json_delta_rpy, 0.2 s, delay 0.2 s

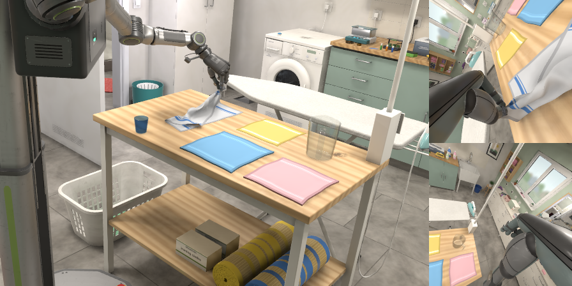R 707 70 1698, 0 0 -100, 100 0 0, 114, tips 18 -13 147, 25 124 148, 5 125 149, -15 125 145, -33 123 122. L 587 763 957, 23 29 -93, -79 61 0, 0, tips 18 -45 148, 20 -62 150, 8 -53 75, -12 -51 67, -26 -50 60. Camera 369 -1371 1618, 9 91 -41, 100 -7 7

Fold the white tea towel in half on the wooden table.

{"right": {"position": {"x": 0.6, "y": 0.0, "z": -0.3}}, "left": {"position": {"x": 17.6, "y": -17.7, "z": -14.8}}}
